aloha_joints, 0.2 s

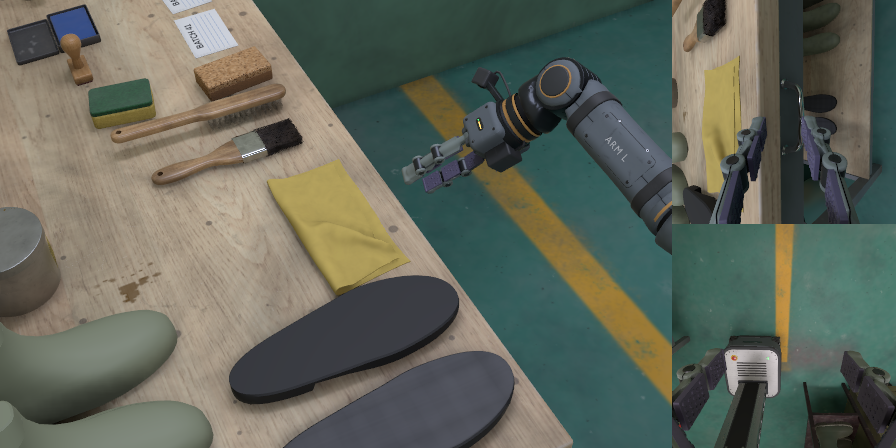R joints 51 0 56 0 -107 0, 640 -216 1015, 0 0 -100, 0 -100 0, 106. L joints 2 15 94 -29 -73 -3, 517 446 907, 36 66 -66, 1 -71 -70, 36. Torso joints 822. Camera -185 854 1694, 63 -24 -74, -41 -91 -6
[0.027, 0.261, 1.641, -0.504, -1.276, -0.044, 0.34, 0.891, -0.001, 0.973, -0.001, -1.863, 0.000, 1.00, 0.822]

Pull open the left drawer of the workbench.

[0.045, 0.148, 1.411, -0.825, -1.126, 0.095, 0.34, 0.891, -0.001, 0.973, -0.001, -1.863, 0.000, 1.00, 0.822]
